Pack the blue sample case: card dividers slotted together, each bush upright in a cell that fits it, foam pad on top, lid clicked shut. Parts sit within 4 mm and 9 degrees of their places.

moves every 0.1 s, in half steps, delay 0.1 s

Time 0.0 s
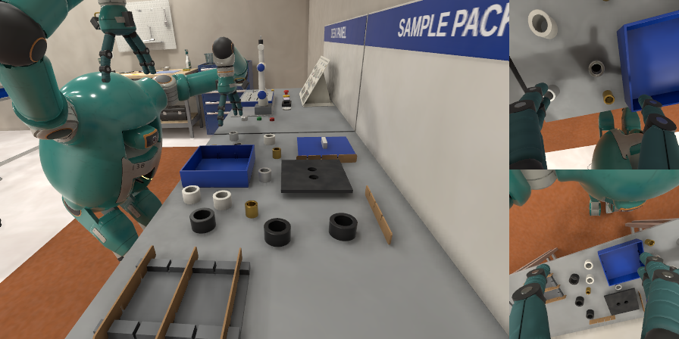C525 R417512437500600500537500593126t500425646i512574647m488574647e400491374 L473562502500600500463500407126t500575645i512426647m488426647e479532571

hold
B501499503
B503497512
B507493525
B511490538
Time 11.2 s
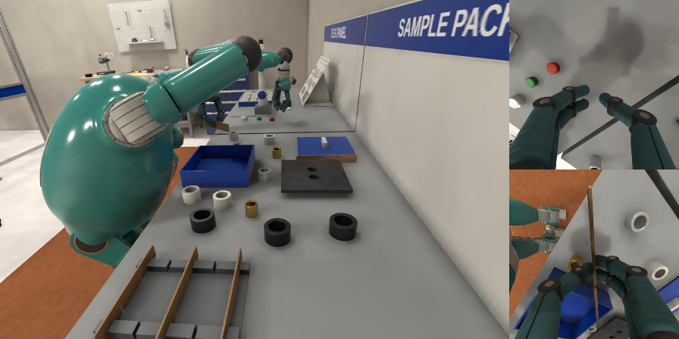C525 R457569511514599498582490556000t500493644i512506646m488506646e492507452 L528575580493599509558511419014t500516645i512485646m488485646e458527570

hold
B499500497
B498500490
B497500478
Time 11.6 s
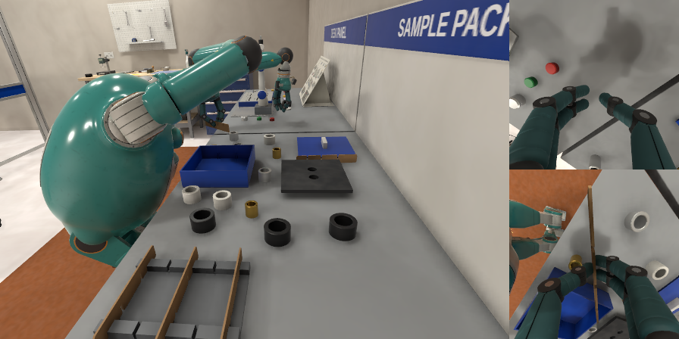C525 R457569510514599498582490556000t500493644i512506646m488506646e492507450 L529575579494599509557511419014t500516645i512485646m488485646e459527569

B495501465
B493501453
B492501444
B491501436
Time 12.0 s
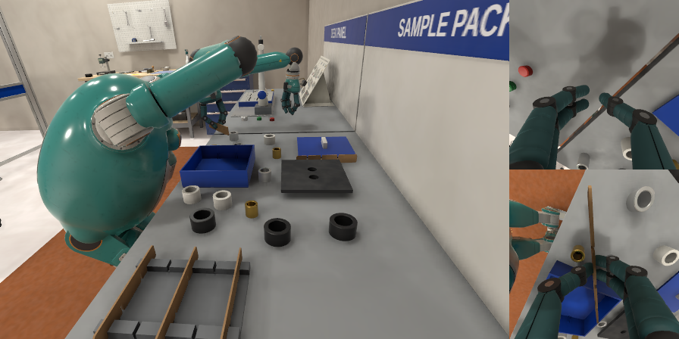C525 R460569500513599496589490544000t500493644i512506646m488506646e487507436 L540575559495599509546511412014t500516645i512485646m488485646e470527559

B490501430
B490501426
B489501423
B489501422
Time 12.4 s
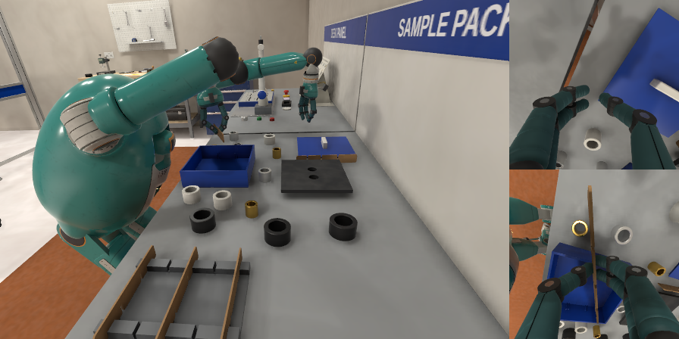C525 R462569483512599493597490524000t500493644i512506646m488506646e474507415 L553575522497599510525511404014t500516645i512485646m488485646e485527538

B489501425
B490501429
B491501436
B492501443
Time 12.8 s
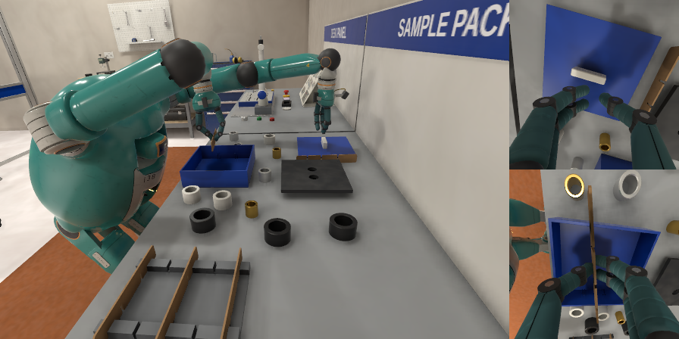C525 R461569468511599491599490505000t500493644i512506646m488506646e461507400 L558575489499599511507511401014t500516645i512485646m488485646e492527520

Rt500521488i500481490m500481490 B493500453
R500500500498500499500 B495500464
R500500500 B497500476
B498500488
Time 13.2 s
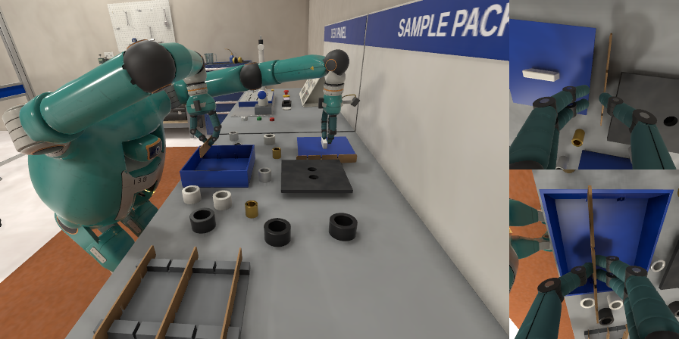C525 R458569457510599489599489491000t500492644i512506646m488506646e447507389 L557575465501599511493511401014t500516645i512485646m488485646e497527502

hold
hold
hold
hold
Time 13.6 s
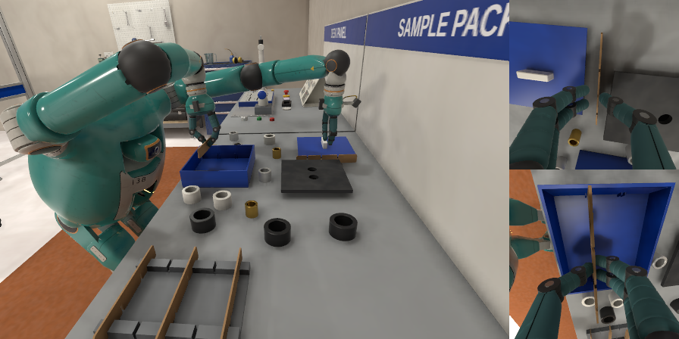C525 R458569457510599489599489491000t500492644i512506646m488506646e446507389 L557575464501599511492511401014t500516645i512485646m488485646e497527501

R500506503 L502506501
R499512504 L502510501
R499514504 L503512500
R499512504 L503510500
hold
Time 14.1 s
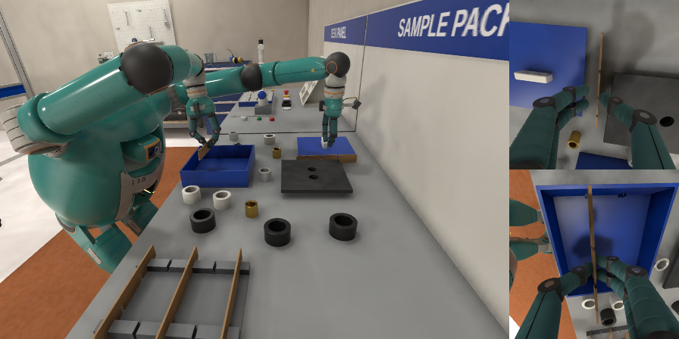C525 R458572458510599489599489491000t500492644i512506646m488506646e447508390 L557577464501599511492511401014t500516645i512485646m488485646e497529501

hold
hold
R500514503 L500510500494498500500
R499528504 L497518500490498499500
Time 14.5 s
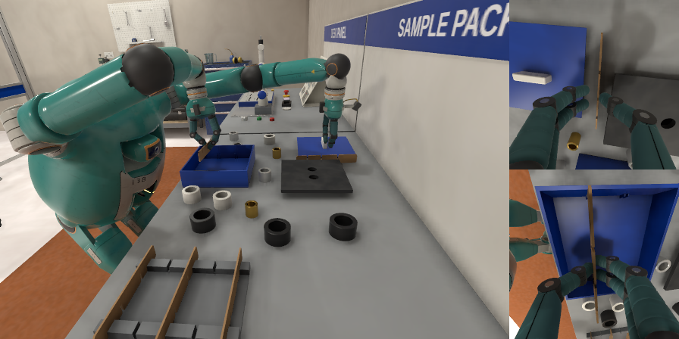C525 R458572458510599489599489491000t500492644i512506646m488506646e447509390 L557577464501599510492510401014t500516645i512485646m488485646e497529502

R500528503 L497524503490498499500
R500518503 L499526502489498501500
R499512504 L497524500
R500508506502500501500 L497520500497500500500
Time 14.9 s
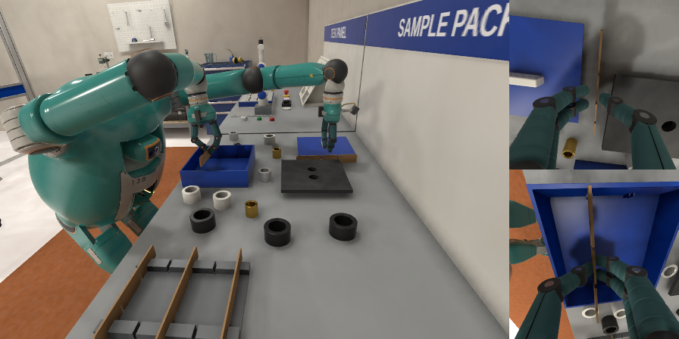C525 R458578459510599489599489491000t500492644i512506646m488506646e448511391 L557583464500600503494503400014t500516645i512485646m488485646e498532508

R502508504508500499500 L500516500
R500514500514500499500 L501516498
R498520496514500499500 L501518498
R500522497508500499500 L500518500
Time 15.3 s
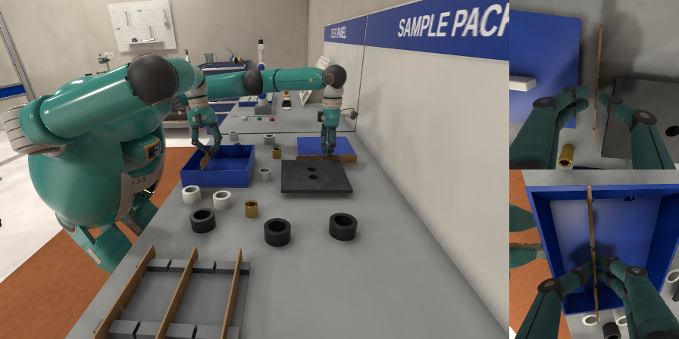C525 R458580459510599494599489490000t500492644i512506646m488506646e449514388 L557586464500600502494502400014t500516645i512485646m488485646e498534508

R498522499 L499516502
R500518500503500500500 L500514500
R501512498 L500514500
R501508498500500500500 L500512500
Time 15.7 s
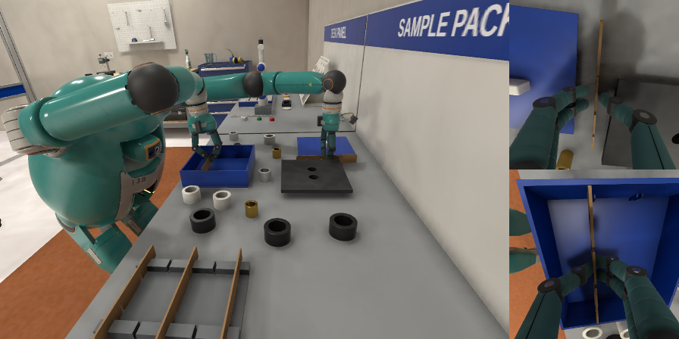C525 R458584459510599499599490490000t500493644i512506646m488506646e449517385 L557590464500600502494502400014t500516645i512485646m488485646e498536509

R503506500
R504506498
R504508498 L500502500
R507508498
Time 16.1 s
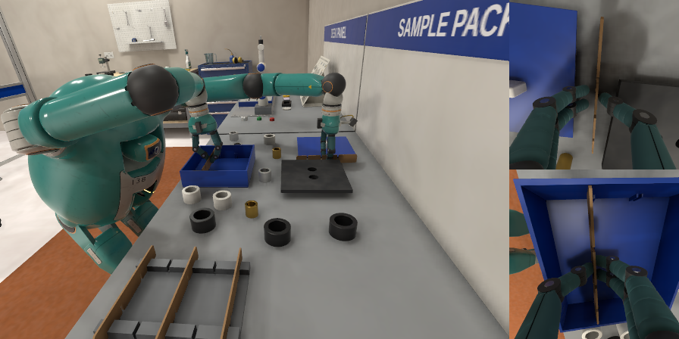C525 R458584459511599499599489490000t500493644i512506646m488506646e449517385 L557591464500600502494502400014t500516645i512485646m488485646e498536509

R507508498
R507508498
R504508498
R501508498
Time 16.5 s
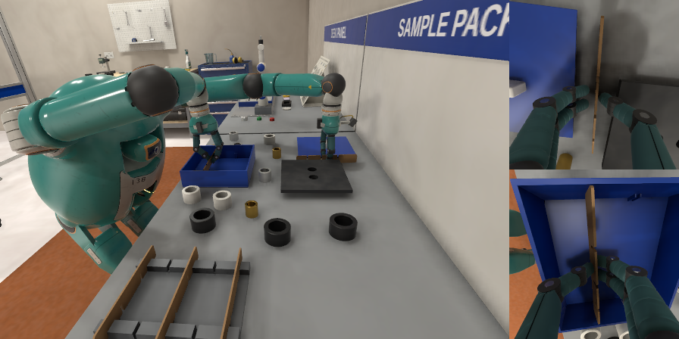C525 R459584459510599499599490490000t500493644i512506646m488507646e449518385 L556591464500600502494502400014t500516645i512485646m488485646e498536509

R498510499
R496510499
R496510499t500520489m500480489
R496510499
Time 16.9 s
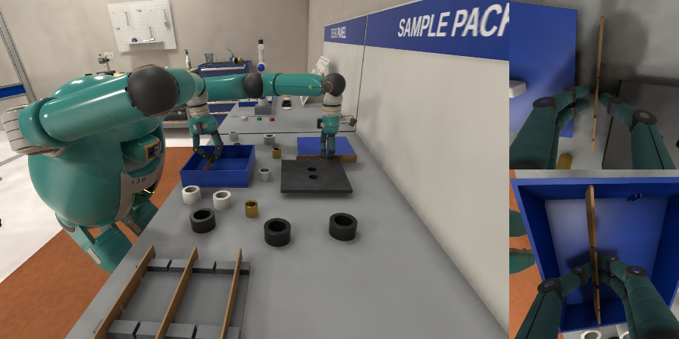C525 R458585459511599499599489490000t500493644i512507646m488507646e449517385 L557591464500600502494502400014t500516645i512485646m488485646e498536509

R498514499
R503516500
hold
R501516498t500522488i500482491m500482491
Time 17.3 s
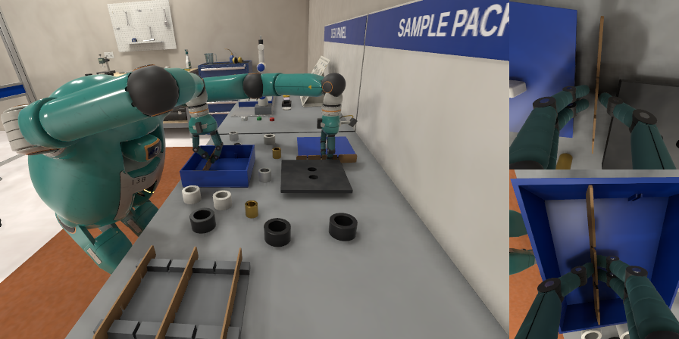C525 R458585459511599499599489490000t500493644i512506646m488507645e449518385 L556591464500600502494502400014t500516645i512485646m488485646e498536509

hold
hold
hold
L503500500
hold
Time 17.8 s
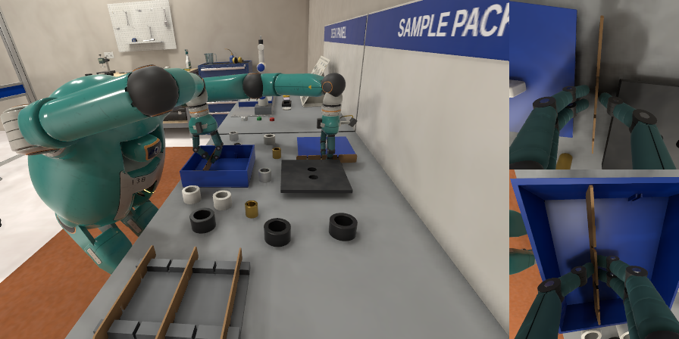C525 R458585459511599499599489490000t500493644i512507646m488507646e449518385 L556591464500600502494502400014t500516645i512485646m488485646e498536509

hold
hold
R498502499500500497500
R498490499499500492500
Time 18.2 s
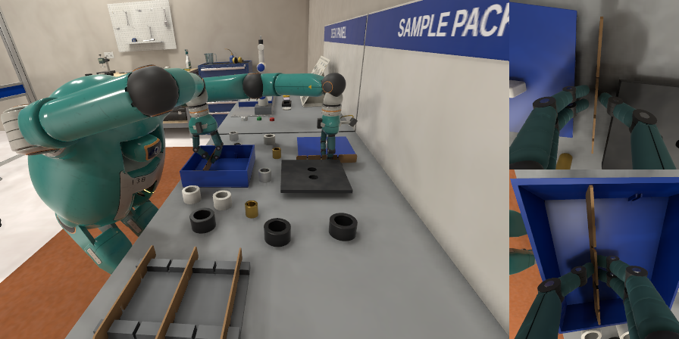C525 R458584459512599499599488490000t500493644i512507646m488507646e449517385 L557591464500600502494502400014t500516645i512485646m488485646e498536509

R496488499499500483500 L502500501
R493492499498502480500e493472505
R496498499500502487500
R498500499
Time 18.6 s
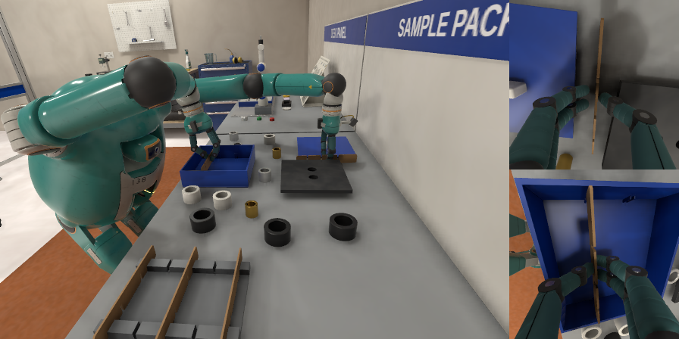C525 R457583459522597498597478489000t500493644i512507646m488507646e448514386 L557591464500600502494502400014t500516645i512485646m488485646e498536509

hold
hold
L500502500
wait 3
R501498498499500504500
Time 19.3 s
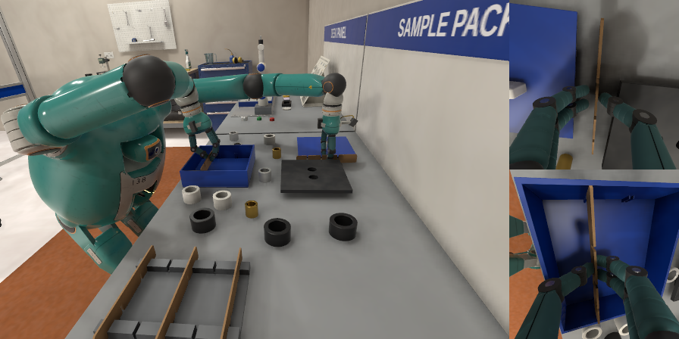C525 R457583459523597499597477489000t500493644i512507646m488507646e448513386 L557591464500600502494502400014t500516645i512485646m488485646e498536509

R500500497498500506500
R500508497498500506500
R501514496
R501512496500500500500
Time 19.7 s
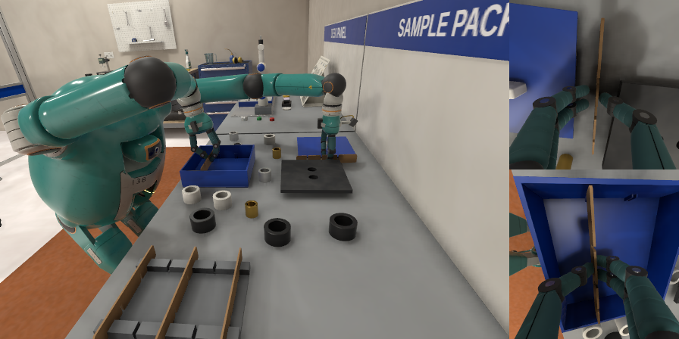C525 R457584459519598498598481489000t500493644i512507646m488507646e448514386 L557591464500600502494502400014t500516645i512485646m488485646e498536509

R500510497
hold
R503508497
R505508497
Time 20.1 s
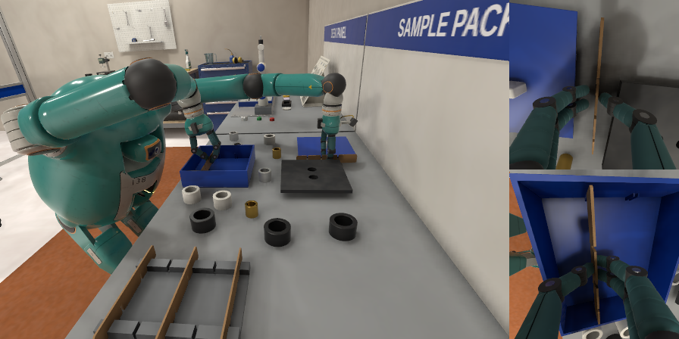C525 R457584459520598498597480489000t500493644i512507646m488507646e449515386 L557591464500600502494502400014t500516645i512485646m488485646e498536509

R507508495
R508508496
R508510496
R503508497
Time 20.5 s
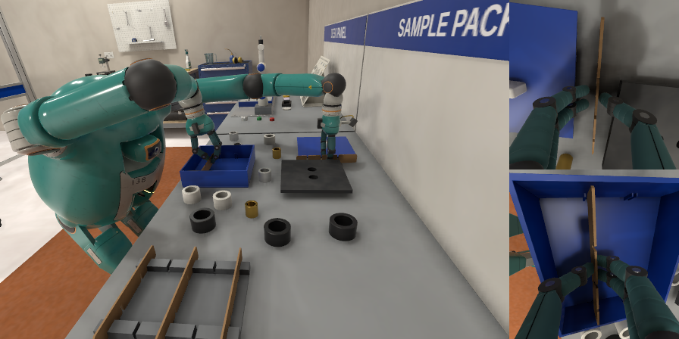C525 R458585458519598498598481489000t500493644i512507646m488507646e449515386 L557591464500600502494502400014t500516645i512485646m488485646e498536509

hold
R497502497
R497504497
R494504498
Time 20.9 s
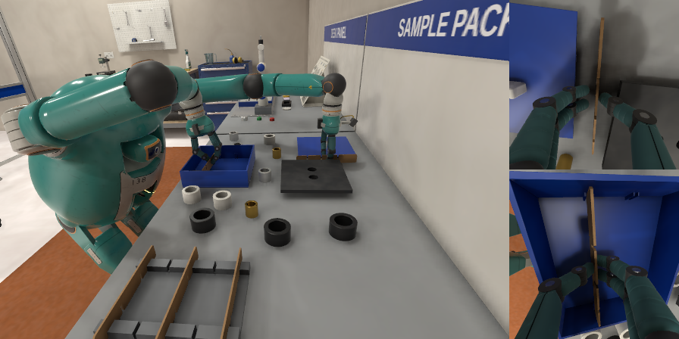C525 R458586459520598498597480489000t500493644i512507646m488507646e449515386 L557591464500600502494502400014t500516645i512485646m488485646e498536509

hold
R497504497
R500508497
hold
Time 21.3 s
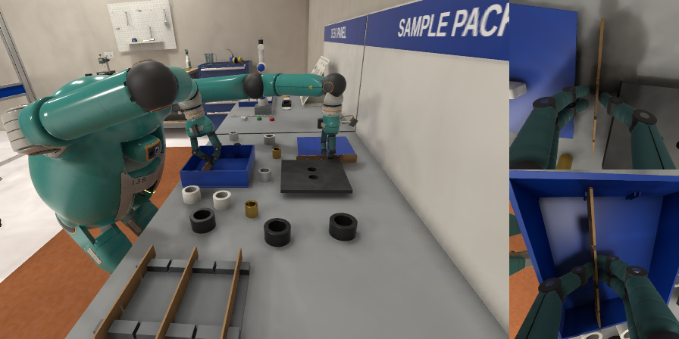C525 R458586458520598498597480489000t500493644i512507646m488507646e449516386 L557591464500600502494502400014t500516645i512485646m488485646e498536509

R500504497t500521487i500480489
hold
hold
R500486497
R500474497503500500500
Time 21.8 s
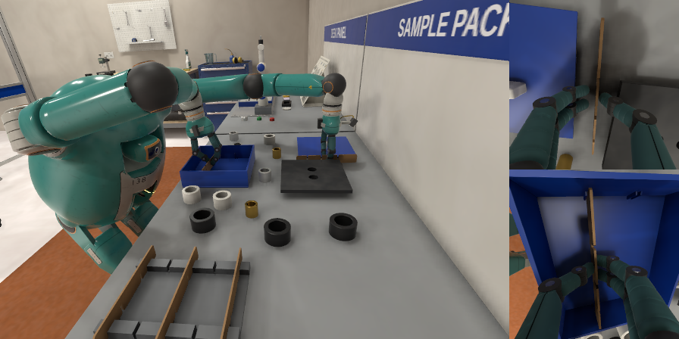C525 R458586458519598498597480489000t500493644i512507646m488507646e449515386 L557591464500600502494502400014t500516645i512485646m488485646e498536509

R498480499508500499500
R496492499511498499500
R497498500508498499500
hold
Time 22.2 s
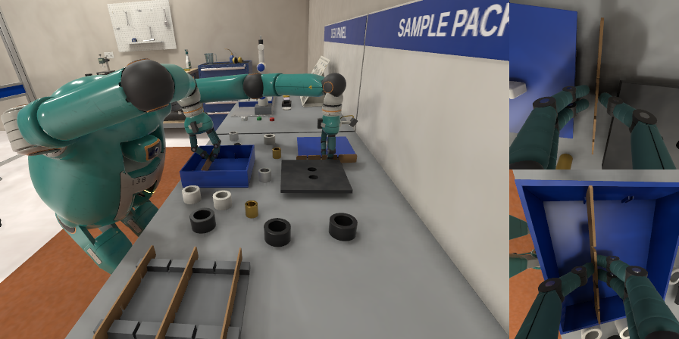C525 R457583458520598503597480489000t500493644i512507646m488507646e448515382 L557591464500600502494502400014t500516645i512485646m488485646e498536509

R500500500
hold
hold
R500498500496502499500
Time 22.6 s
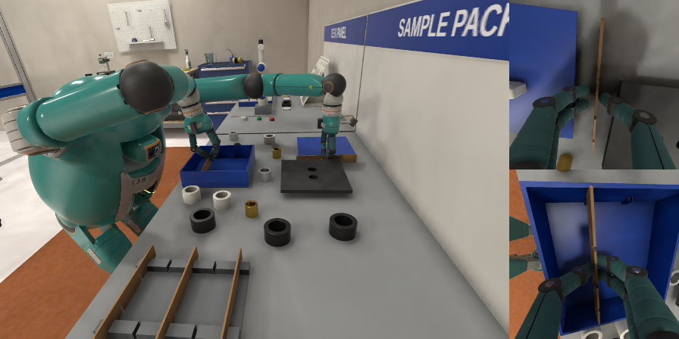C525 R457583458520598504597480489000t500493644i512507646m488507646e448515382 L557591464500600502494502400014t500516645i512485646m488485646e498536509

R498500499493502499500
R498506499
R498514499
R500514497
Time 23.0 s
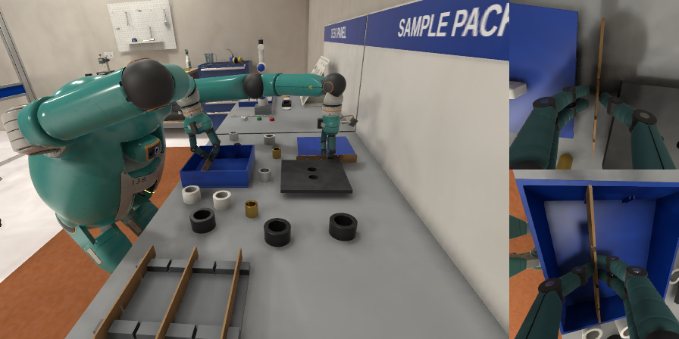C525 R457584458520598501597480489000t500493644i512507646m488507646e448515384 L557591464500600502494502400014t500516645i512485646m488485646e498536509

R501508498
R503506500
R504506498
R505506497
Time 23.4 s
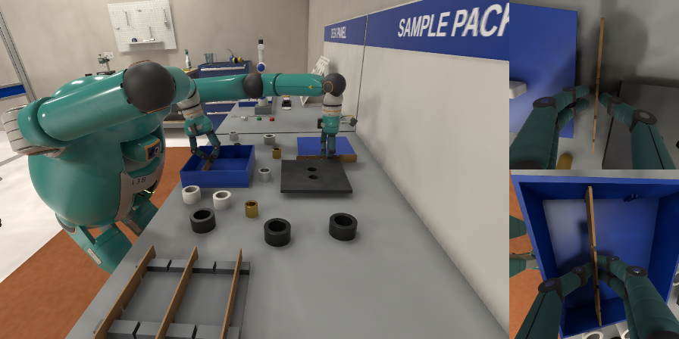C525 R457584458520598501597480489000t500493644i512507646m488507646e448516384 L557591464500600502494502400014t500516645i512485646m488485646e498536509

R507506498
R507506498
R507506498
R504506498
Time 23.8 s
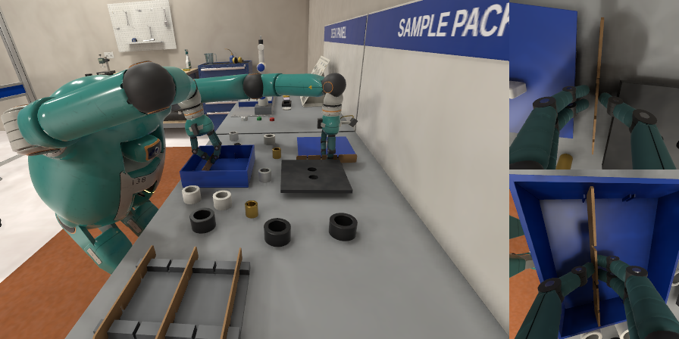C525 R458585458520598501597480489000t500493644i512507646m488507646e449516384 L557591464500600502494502400014t500516645i512485646m488485646e498536509

R500504497
R497504497
R496504499
R496502499
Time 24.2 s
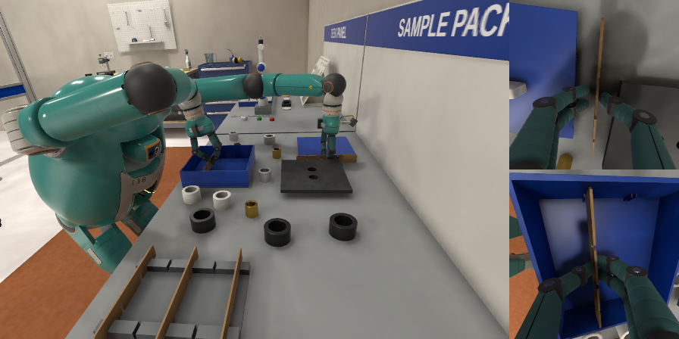C525 R458585458520598501597480489000t500493644i512507646m488507646e449516384 L557591464500600502494502400014t500516645i512485646m488485646e498536509

R494502498
R497506497
R501508498
hold
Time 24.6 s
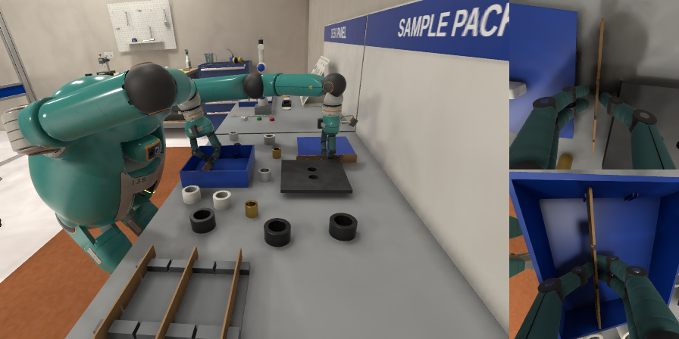C525 R458586458521598501597480489000t500493644i512507646m488507646e449517384 L557591464500600502494502400014t500516645i512485646m488485646e498536509

hold
hold
R500488497e496488499
R500476497e494482495
R498480499507500501500e493490484
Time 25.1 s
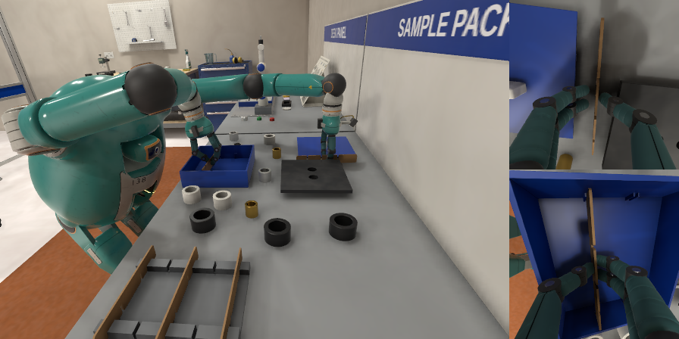C525 R458586458520598500597480489000t500493644i512507646m488507646e449516384 L557591464500600502494502400014t500516645i512485646m488485646e498536509

R497490497512498502500e495506475
Re497506482
hold
hold
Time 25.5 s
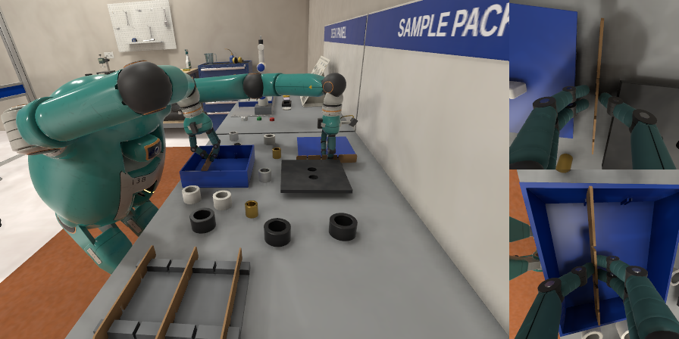C525 R457583458520598506598481489000t500493644i512507646m488507646e447515381 L557591464500600502494502400014t500516645i512485646m488485646e498536509

R500500500
hold
hold
R498500499496500502500
R498500499492500501500
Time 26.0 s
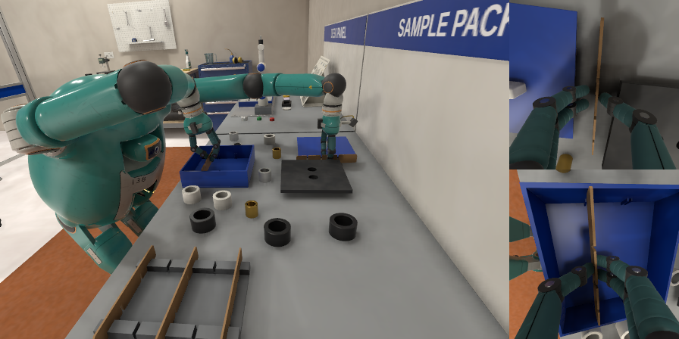C525 R457583458520598505598481489000t500493644i512507646m488507646e447515381 L557591464500600502494502400014t500516645i512485646m488485646e498536509

R498506499493500499500
R498514499
R498514499
R501508498
